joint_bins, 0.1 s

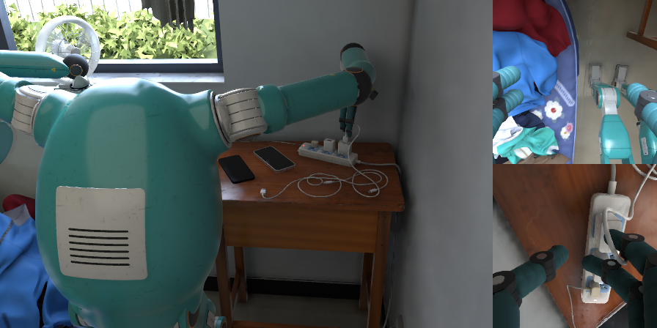R joints 81 74 -58 59 89 -87 -160, 574 -501 853, 0 0 -100, -96 29 0, 22, tips 0 -15 145, 12 35 152, -12 14 146. L joints 96 93 -76 134 -85 78 -26, 369 275 892, 0 0 -100, 1 -100 0, 95, tips 0 57 146, 12 -56 146, -12 -56 146. Torso joints 421. Base. Camera -945 -410 1585, 86 14 -50, 13 -99 -5

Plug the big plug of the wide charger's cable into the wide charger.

127 129 128 131 128 129 129 45 128 128 128 128 125 128 128 128 128 128 128 128 128 128 128 128 194 128 128 128 128 128 128 128 128 128 128 128 128 128
